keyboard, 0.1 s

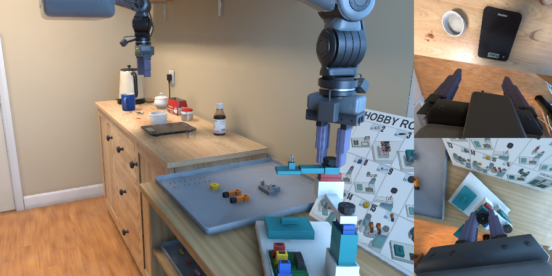R 240 227 694, 0 100 0, 78 0 -62, 27. L -279 158 1689, 0 100 0, 42 0 -91, 94. Base. Camera 441, 0 26 97, 100 0 0

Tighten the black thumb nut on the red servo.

R> e13 x27
